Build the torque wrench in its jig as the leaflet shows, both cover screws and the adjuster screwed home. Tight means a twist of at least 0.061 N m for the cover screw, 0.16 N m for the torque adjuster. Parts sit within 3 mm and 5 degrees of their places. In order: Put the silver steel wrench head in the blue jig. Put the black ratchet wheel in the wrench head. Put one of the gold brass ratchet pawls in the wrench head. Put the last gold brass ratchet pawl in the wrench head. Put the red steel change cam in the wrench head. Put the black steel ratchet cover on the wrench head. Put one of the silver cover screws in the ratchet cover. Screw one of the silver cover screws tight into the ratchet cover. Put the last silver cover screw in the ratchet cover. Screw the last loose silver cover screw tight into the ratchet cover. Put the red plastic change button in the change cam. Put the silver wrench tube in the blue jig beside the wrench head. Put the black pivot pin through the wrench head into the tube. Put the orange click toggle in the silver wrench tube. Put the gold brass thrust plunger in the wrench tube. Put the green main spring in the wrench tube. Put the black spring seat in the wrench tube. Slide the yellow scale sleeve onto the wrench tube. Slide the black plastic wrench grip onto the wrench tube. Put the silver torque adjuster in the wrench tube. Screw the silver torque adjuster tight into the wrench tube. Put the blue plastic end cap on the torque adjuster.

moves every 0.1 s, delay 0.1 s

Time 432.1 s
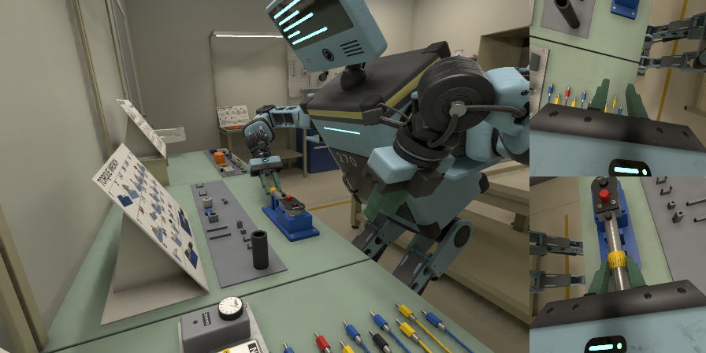C516 R502578465524571434406500466030e500522576 L545550358484589543594500535030e627517315

hold
R502502494
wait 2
R501502495
R501501496
R501501498
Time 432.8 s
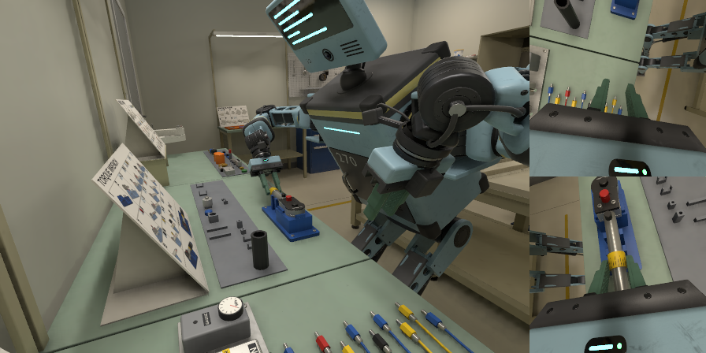C516 R502578465524571434406500466030e500522576 L545550358484589543594500535030e627517315

R500500499
R500500500
hold
R500500500
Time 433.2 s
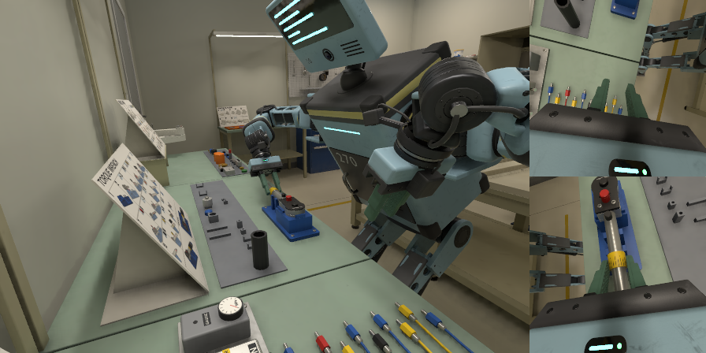C516 R502578465524571434406500466030e501522576 L545550357484589543594500535030e627517315

hold
hold
R500500501
hold
R500500502
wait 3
R500500500
hold
R500500499
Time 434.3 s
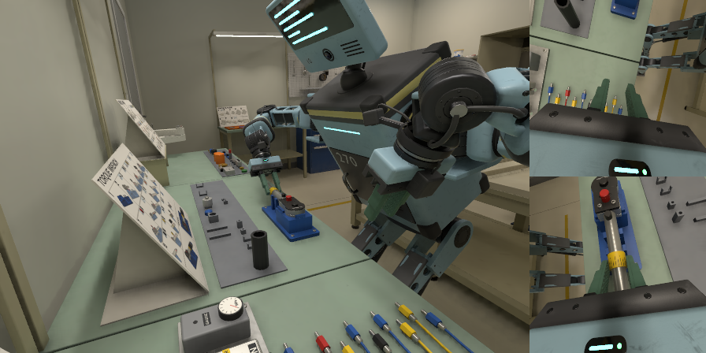C516 R502578466524571434406500466030e501522576 L545550357484589543594500535030e627517315

R500500499500500500515
R500500499500500500510
hold
hold
hold
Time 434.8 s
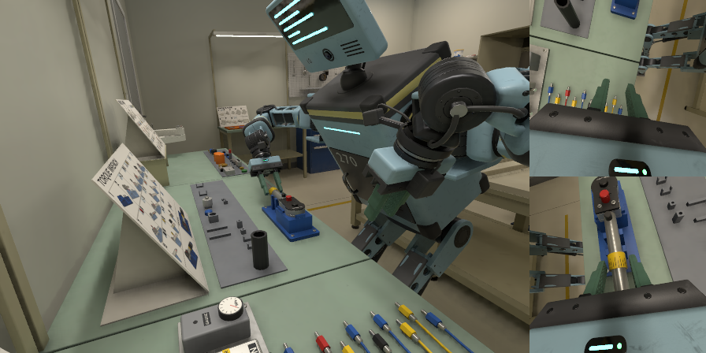C516 R502578465524571434406500466040e501522576 L545550357484589543594500535030e627517315

R500498500
R500495501
R500490502500500500505
R500485502500500500504
R498480502
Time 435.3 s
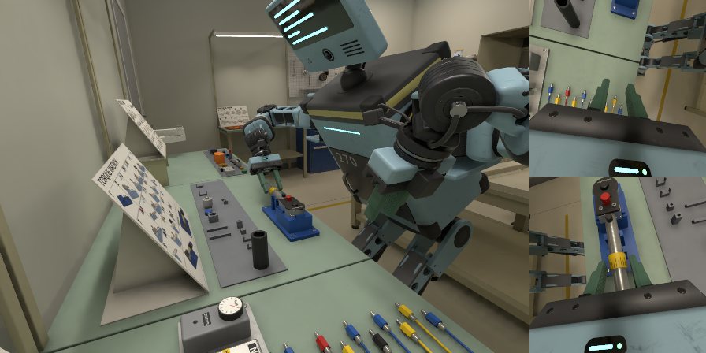C516 R502575466524571434406500466045e502522577 L545550357484589543594500535030e627517315

R496479501
R497487500
R499495500
hold
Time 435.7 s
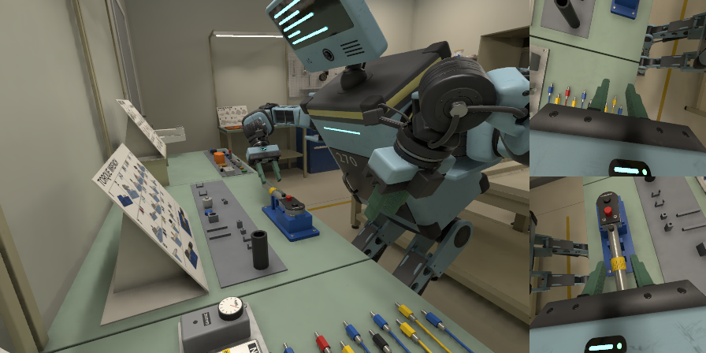C516 R501568466524571434406500466044e503520578 L545550357484589543594500535030e627517315

hold
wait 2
R498499499500499501500
R497497497500497502500
R495494495501493504500e488492492
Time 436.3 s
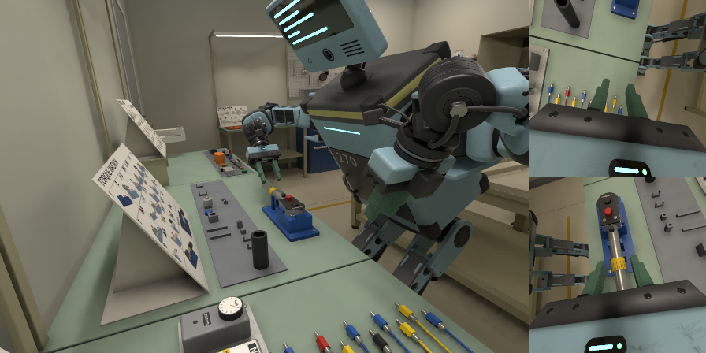C516 R501567466524571434406500465044e503520578 L545550357484589543594500535030e627517315

R492491494502490506500
R490488492502488508500
R490486490502487508505
R491487487502486509500
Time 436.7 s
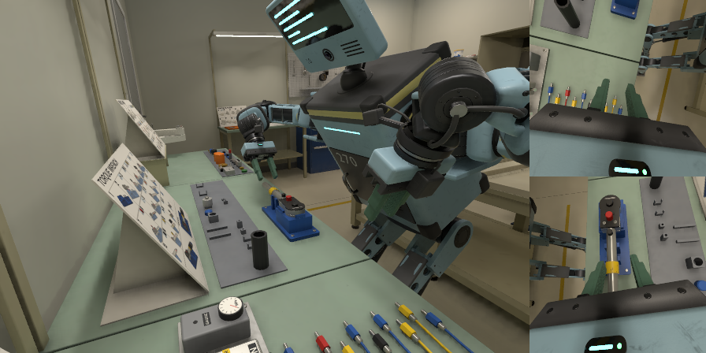C516 R497563463527574439412492452044e497516573 L545550357484589543594500535030e627517315

R492489485502486509500
R493492484503486509497
R494495483503486509500e480487475
R496498481502487509500e481487472
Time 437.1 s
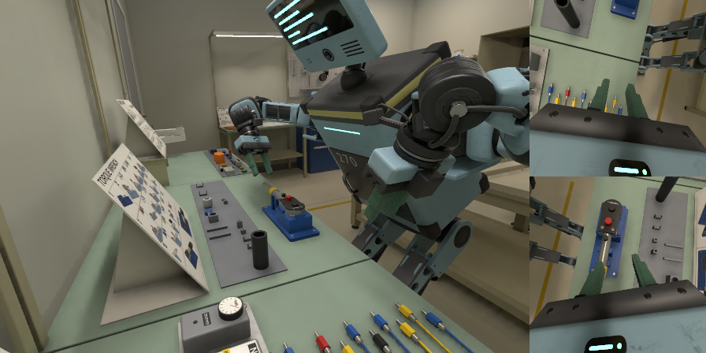C516 R494558457528580447427483434048e488512562 L545550357484589543594500535030e627518315

R498500480502487509500
R499501480502486509500
R499502480502486509500
R499502479502486509500
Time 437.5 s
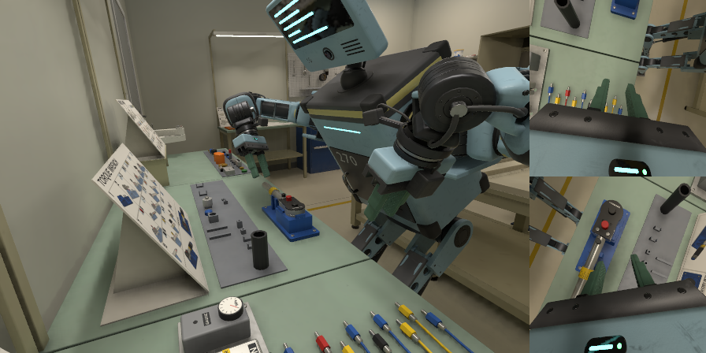C516 R493558448527586456445476420046e480507549 L545550357484589543594500535030e627517315

R498502478502486509505
R498502478503487508500
R498501479503487509500e491490468
R498501479502486509497e493490469
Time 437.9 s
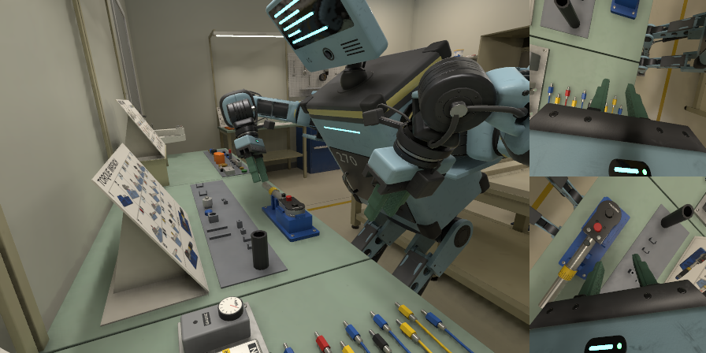C516 R493559439524590464467473409051e475504535 L545550357484589543594500535030e627517315

R498501480502486509500e494493470
R498501479502486509500e495494470
R498502479502486509500e497494469
R498501478502487509500e498494469
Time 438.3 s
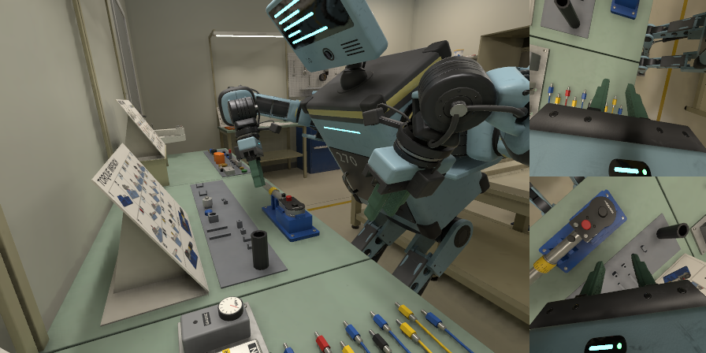C516 R492559429518594472492473404048e472501521 L545550357484589543594500535030e627517315

R498500478502487509500e499494469
R498500479502486509500e501494470
R498502480502486509500e502496471
R498501479502486509500e503495471
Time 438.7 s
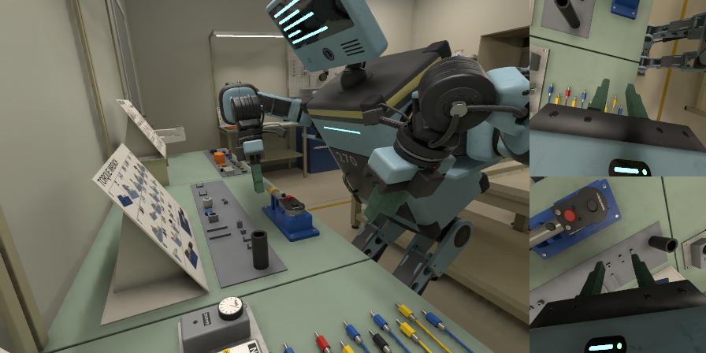C516 R492560420510597478516476404048e473498507 L545550357484589543594500535030e627518315

R498500478502486509500
R497502479502486509500
R497501479502487509500
R498501479502487509500
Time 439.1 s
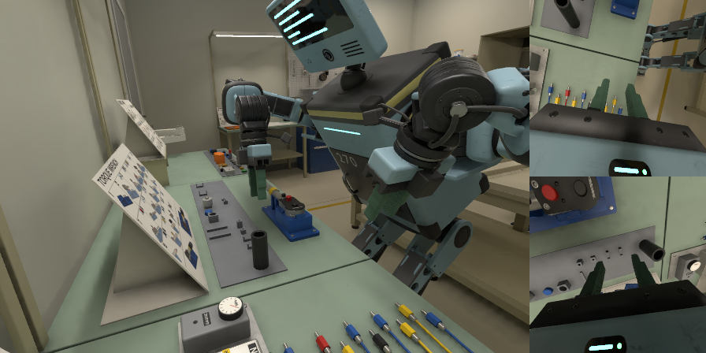C516 R491560410501598482539483410048e475496495 L545550357484589543594500535030e627518315

R498502479502486509500
R498503478503486509500
R499504478502486509500
R499505478502488508500
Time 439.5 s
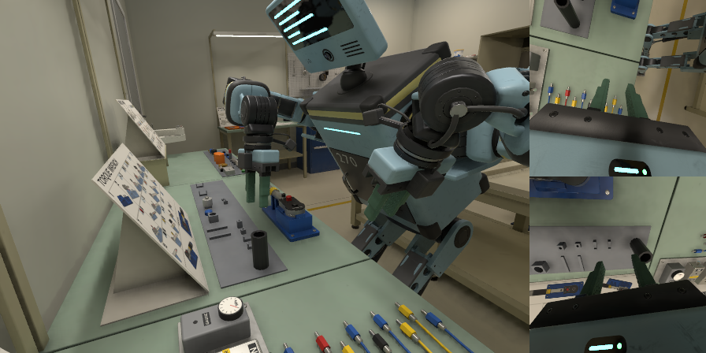C516 R491561400491598484559492420048e478496483 L545550357484589543594500535030e627518315

R499506478502490506500
R500507479501494504500
R501507480
R501506482
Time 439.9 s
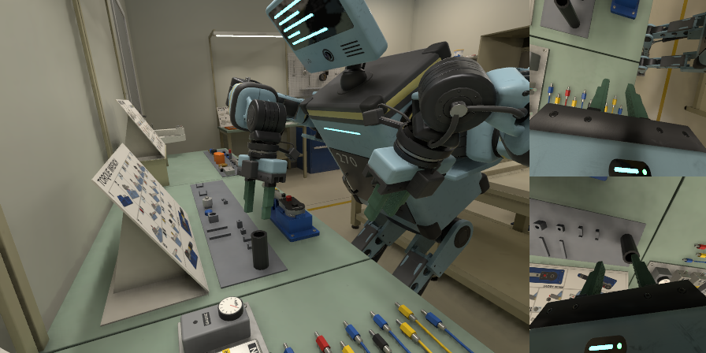C516 R491564391484598485571500429048e482498473 L545550357484589543594500535030e627518315

R501506485
R500504489
R500502493
hold
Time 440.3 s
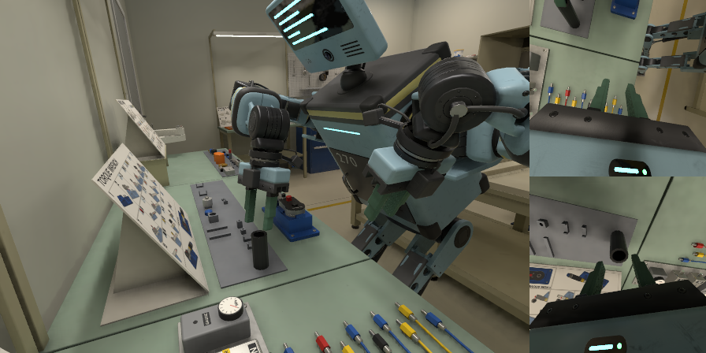C516 R491566384484598485571501429048e485500467 L545550357484589543594500535030e627518315

hold
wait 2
R500501500
R500503499499500500503
R499506499
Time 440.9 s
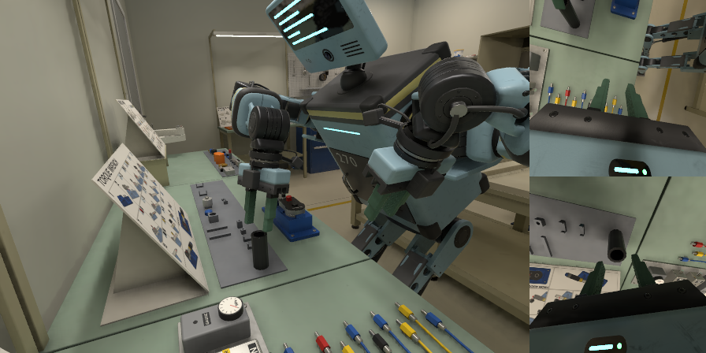C516 R491567383484597485571500429048e485501466 L545550357484589543594500535030e627518315

R499508500500500500495
R499510500
R500512500500500500496
R500512500e500504498
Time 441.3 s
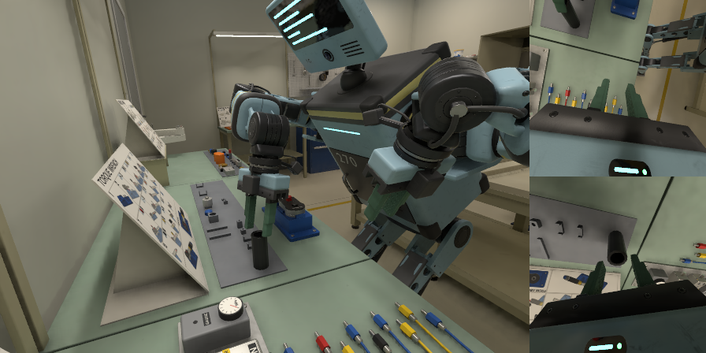C516 R491570383484597484571500429046e485503466 L545550357484589543594500535030e627518315

R500511500e501501498
R500510500e500503499
R500509500
R501507500
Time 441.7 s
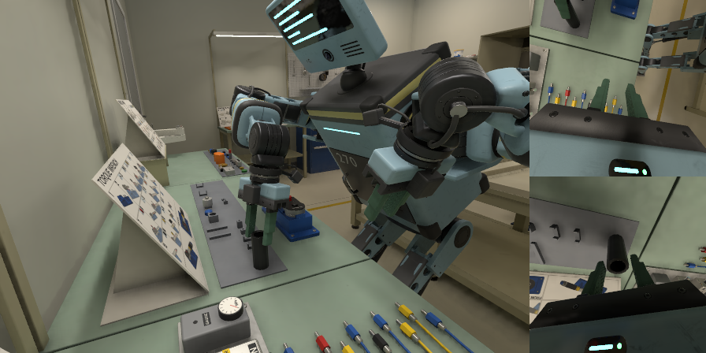C516 R491575383484597484571500429045e485504465 L545550357484589543594500535030e627518315

R501504500499500500503
hold
R499500500500500500497
hold
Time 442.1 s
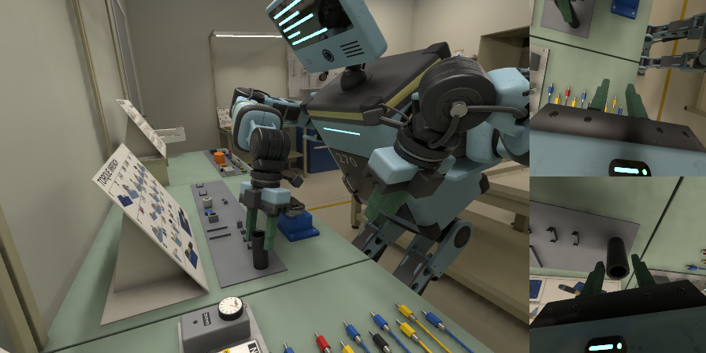C516 R491577383484597483571500429048e484505466 L545550357484589543594500535030e627518315

hold
hold
R501500500500500500506
hold
hold
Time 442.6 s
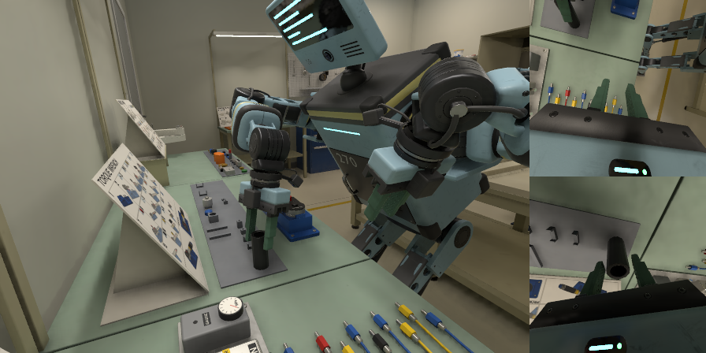C516 R491577383484597484571500429046e484505465 L545550357484589543594500535030e627518315

hold
hold
R499500500500500500460
R499500500500500500460
R500500500500500500460
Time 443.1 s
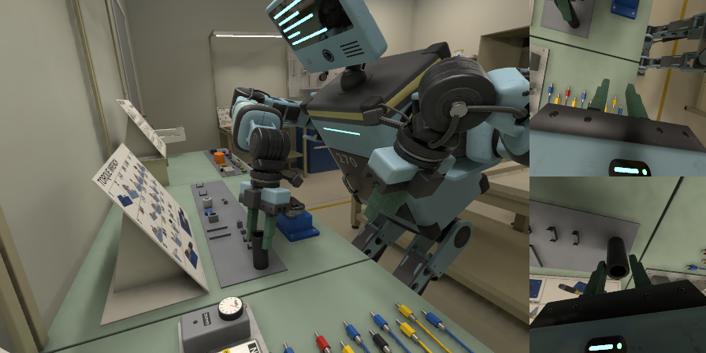C516 R491577383484597484571500429036e484505465 L545550357484589543594500535030e627518315

hold
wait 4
R500497501
R500493502
R500486502
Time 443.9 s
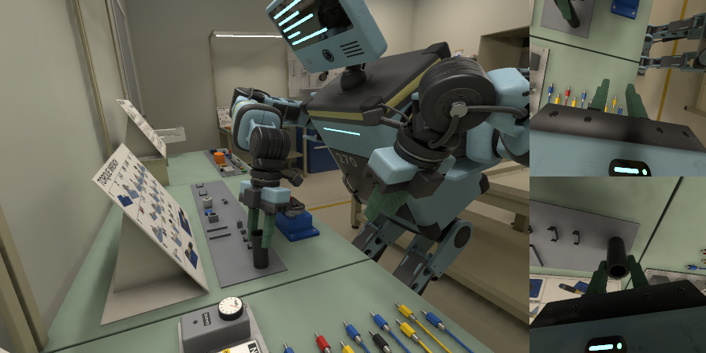C516 R491576383484597484571500429035e484505466 L545550357484589543594500535030e627518315

R500479503
R499474506
R498473509500501499500
R497476515499503496500
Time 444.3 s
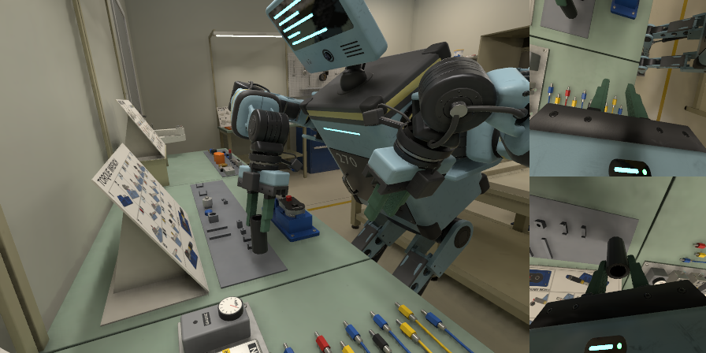C516 R491567385484597483571500429035e484501468 L545550357484589543594500535030e627518315

R497481521498506493500
R497487526498508491500
R497492528498510489500
R497496528497511487500e488502535
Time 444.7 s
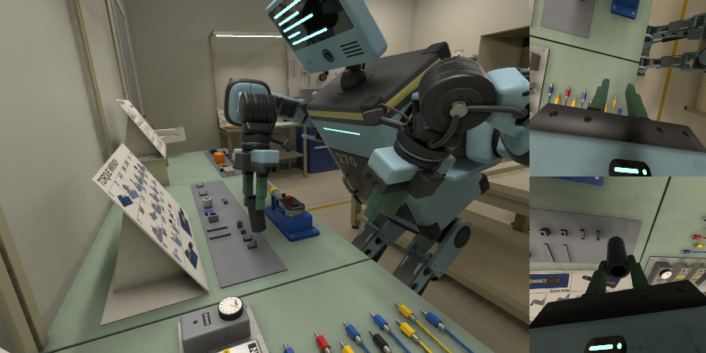C516 R489559395493598482563490423035e479497479 L545550357484589543594500535030e627518315

R497497528497511487500e489505536
R495497528497511487500e490508536
R494497528497511487500
R495496528497510487500
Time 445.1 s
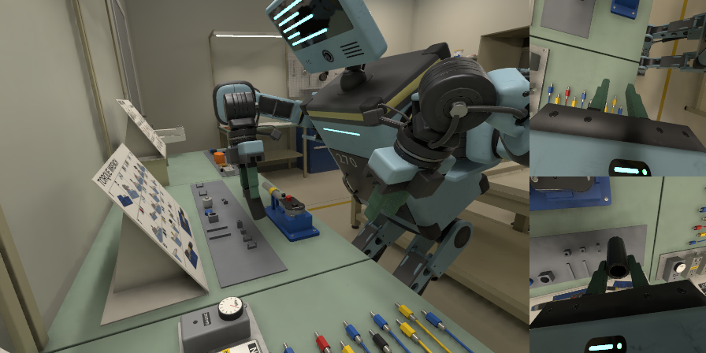C516 R487558407509597477545476414035e474500494 L545550357484589543594500535030e627518315

R496496528497510487500
R496496528497511487500
R496496528497511488500
R495495528497511488500
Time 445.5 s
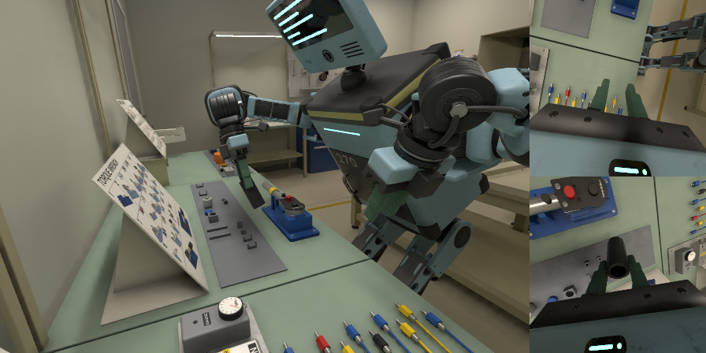C516 R484556420524593471524465410035e471505511 L545550357484589543594500535030e627518315

R494495529497511487500e504510538
R494496529497510487500e506509537
R494498528497510487500e507511536
R495499528497511487500e510513537
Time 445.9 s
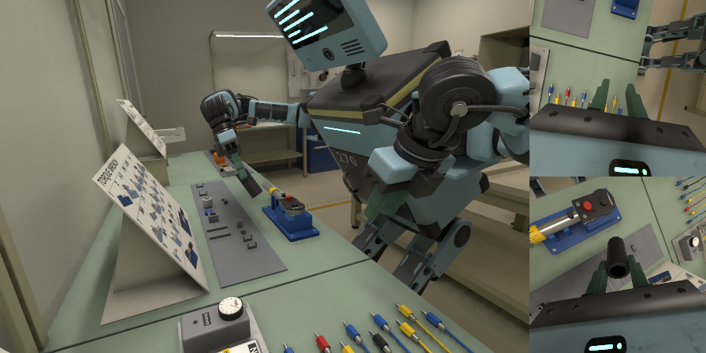C516 R481554433536585462502459409035e472509528 L545550357484589544594500535030e627517315

R496499529497511488500e512513537
R496499529496511488500e514511535
R497500528497511487500
R497500527497510487500
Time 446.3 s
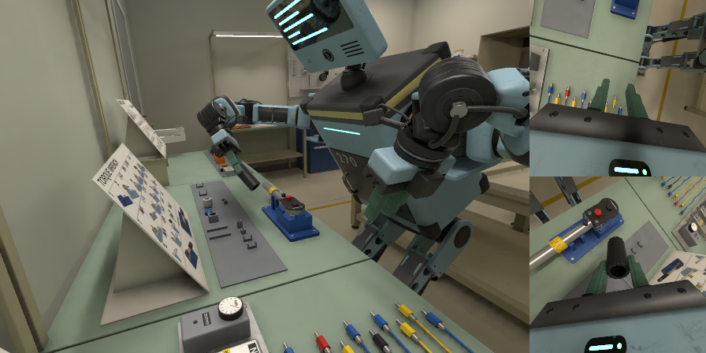C516 R479554445544575451478456413035e476515544 L545550357484589543594500535030e627518315

R497502527497510487500
R496502528496511487500
R495501528497511488500
R495502528497510488500
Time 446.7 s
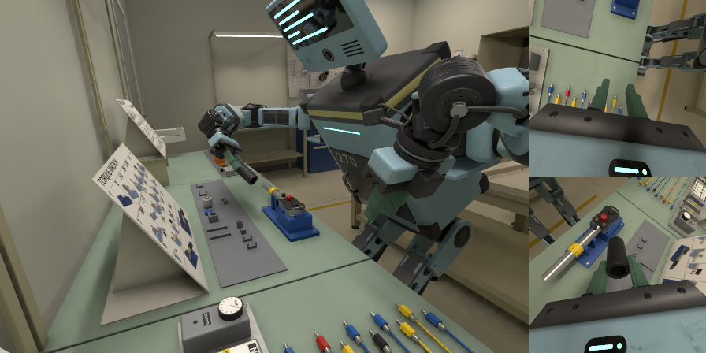C516 R477554458549564440455459420035e484520558 L545550357484589543594500535030e627518315

R496503527497510487500
R496503527497511487500
R495503528497511488500
R496502528496511488500
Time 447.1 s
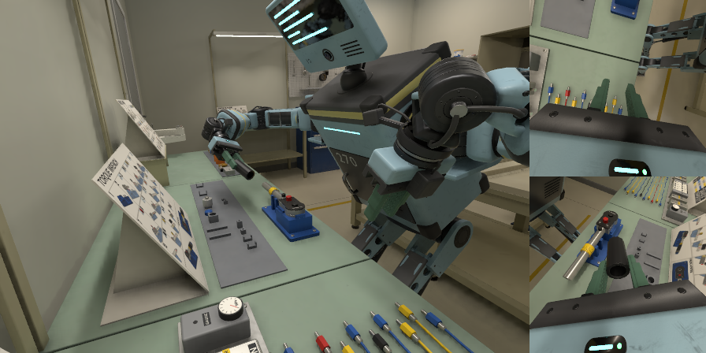C516 R474555470549552430436467431035e493523569 L545550357484589543594500535030e627518315

R496502527496511487500
R496503527497510487500
R496503528497510488500
R496503528497511488500
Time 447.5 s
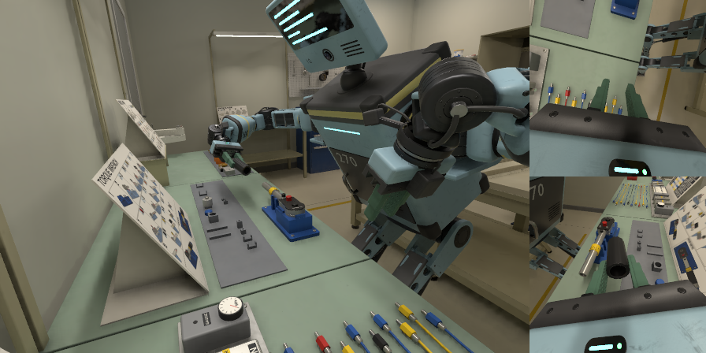C516 R472556482545539420420479444035e502525577 L545550357484589543594500535030e627518315

R498504528497511487500
R501508527496511487500
R505512525496510488500
R510515521498508491500
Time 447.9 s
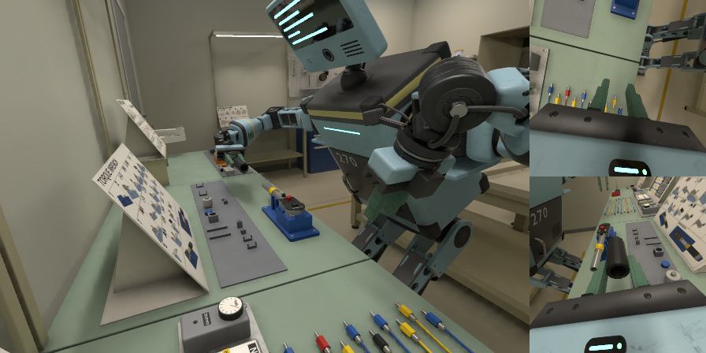C516 R471559494537527411409493460035e512525584 L545550357484589543594500535030e627518315

R514517518499505494500
R516518514499502497500
R519519512
R520520511
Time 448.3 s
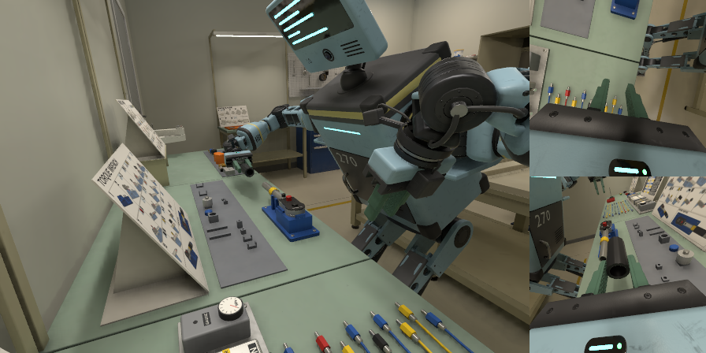C516 R477567502533522408406500466035e520524587 L545550357484589543594500535030e627518315

R519520509
R517518504
R516516499
R512511496
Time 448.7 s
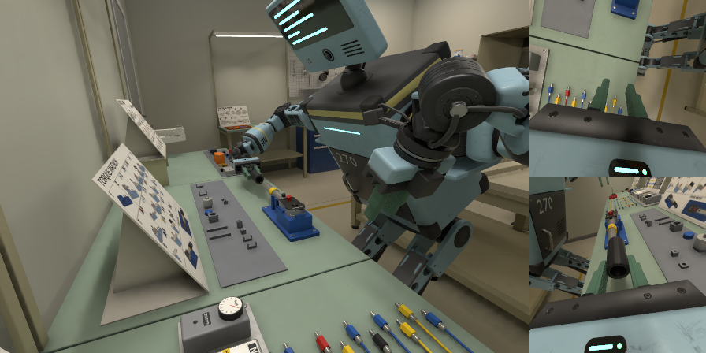C516 R485575505533522408406500466035e523523589 L545550357484589543594500535030e627518315

R507507496
hold
hold
hold
